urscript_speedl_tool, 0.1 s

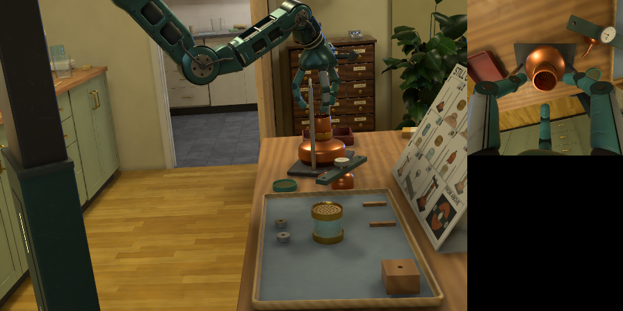R 198 312 1372, 0 100 0, -80 0 -59, 69, tips 0 -43 153, 37 21 152, -37 21 152. Base. Camera 484, -3 30 95, 100 9 0

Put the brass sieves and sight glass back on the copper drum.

speedl(in_tool([-0.001, 0.003, -0.132, 0.00, 0.00, 0.00]), a=5)
rq_move(124)
set_thumb([0.000, 0.000, 0.000])
set_index([0.000, 0.000, 0.000])
set_middle([0.000, 0.000, 0.000])
set_base([0.000, 0.000, 0.00])
